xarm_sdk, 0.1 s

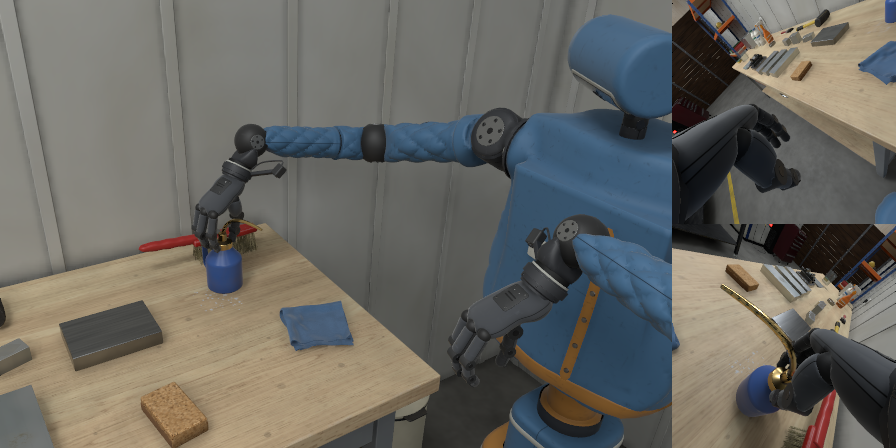R 517 -558 112, 0 0 -100, 96 28 0, 32, tips 16 21 123, 26 69 125, 6 69 125, -14 63 121. L 380 60 173, 0 0 -100, -96 29 0, 45, tips 17 -16 124, 26 -77 125, 6 -77 125, -15 -77 121. Camera 951 518 742, -50 -74 -45, -84 54 3
right.set_servo_cartesian([517.1, -558.1, 112.0, 179.9, -0.1, 106.4])
right.set_gripper_position(279)
right.move_thumb(15.8, 21.0, 123.2)
right.move_index(25.5, 68.9, 124.8)
right.move_middle(5.6, 69.0, 124.6)
right.move_ring(-14.0, 63.4, 121.4)
left.set_servo_cartesian([379.5, 60.3, 173.2, 179.8, -0.2, -107.1])
left.set_gripper_position(395)
left.move_thumb(16.9, -16.1, 123.7)
left.move_index(26.3, -77.0, 124.9)
left.move_middle(5.6, -77.4, 124.6)
left.move_ring(-15.3, -77.0, 121.4)

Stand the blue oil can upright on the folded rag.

right.set_servo_cartesian([517.5, -557.8, 111.6, 179.9, -0.1, 106.4])
right.set_gripper_position(145)
right.move_thumb(20.6, 54.0, 112.2)
right.move_index(23.5, 48.9, 117.8)
right.move_middle(5.6, 58.9, 121.5)
right.move_ring(-14.1, 62.4, 121.4)
left.set_servo_cartesian([379.5, 60.4, 173.2, 179.8, -0.3, -107.0])
left.set_gripper_position(396)
left.move_thumb(17.0, -15.8, 123.7)
left.move_index(26.3, -76.5, 124.9)
left.move_middle(5.6, -77.5, 124.5)
left.move_ring(-15.2, -77.2, 121.4)
